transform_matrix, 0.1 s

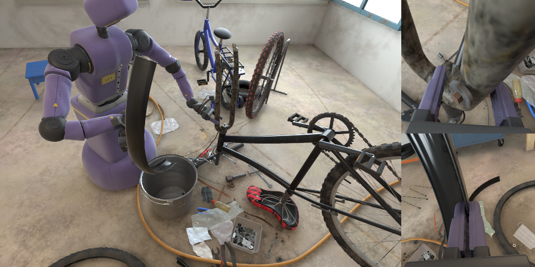R 499 -207 598, 83 -52 -18, -55 -82 -15, 3. L 454 375 374, 93 18 -33, 21 -98 4, 46. Camera 941 -457 1158, -43 59 -68, 79 61 3
right matrix: 0.065 -0.549 0.833 0.499 -0.222 -0.822 -0.524 -0.207 0.973 -0.151 -0.176 0.598; gripper: 0.003
left matrix: 0.312 0.209 0.927 0.454 0.107 -0.977 0.184 0.375 0.944 0.041 -0.327 0.374; gripper: 0.046

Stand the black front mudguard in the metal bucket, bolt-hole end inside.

right matrix: 0.062 -0.549 0.834 0.499 -0.226 -0.821 -0.524 -0.207 0.972 -0.156 -0.175 0.599; gripper: 0.000
left matrix: 0.314 0.208 0.926 0.452 0.108 -0.977 0.183 0.375 0.943 0.043 -0.329 0.374
